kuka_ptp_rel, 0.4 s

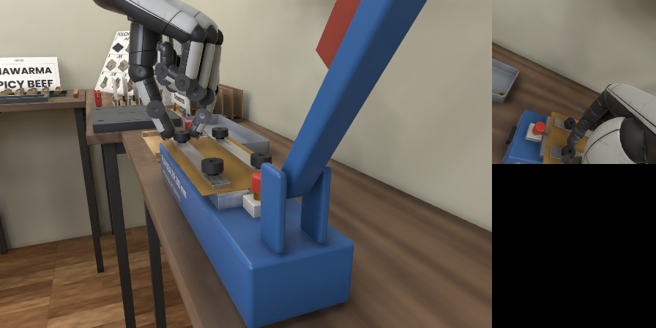R joints 1 -20 115 -29 59 7, 519 -25 104, 0 1 -100, 95 -31 0, 6, tips 19 48 176, 23 85 178, 9 64 89, -15 61 79, -31 60 72. Torso joints 204. Base. Camera 411 -507 205, 37 88 -31, 92 -39 0

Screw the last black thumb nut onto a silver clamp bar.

PTP_REL {A1 -6.51, A2 2.63, A3 -2.16, A4 -17.00, A5 10.70, A6 24.04}
GRIP(0.0)
SET_thumb({thumb_x 1.6, thumb_y 0.2, thumb_z -0.4})
